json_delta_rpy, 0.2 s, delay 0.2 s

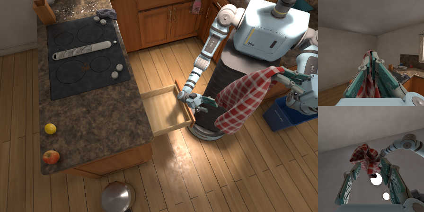R 453 -105 1162, 33 69 64, -90 43 0, 54. L 497 17 1556, 17 -95 26, -98 -17 -1, 3. Camera 923 -159 1970, -39 -20 -90, -45 89 0

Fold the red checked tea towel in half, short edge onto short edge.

{"right": {"position": {"x": 3.2, "y": 6.4, "z": 9.3}, "rotation": {"roll": 0.3, "pitch": -0.4, "yaw": 1.3}}, "left": {"grip": 0.00}}
